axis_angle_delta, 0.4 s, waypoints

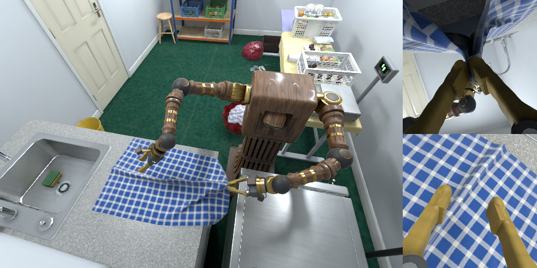R 541 -618 1020, 29 -65 -70, -93 -36 -4, 47. L 552 -190 997, 8 -91 -41, 100 7 4, 2. Camera 876 -213 1796, -58 -17 -79, -23 97 -4

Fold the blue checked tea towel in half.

right position: -0.4 -10.0 -2.6; rotation: -0.94 -0.20 0.27 12.7; gripper: 4.4
left position: 0.0 0.0 0.0; rotation: 0.04 -0.68 0.73 0.2; gripper: 0.0
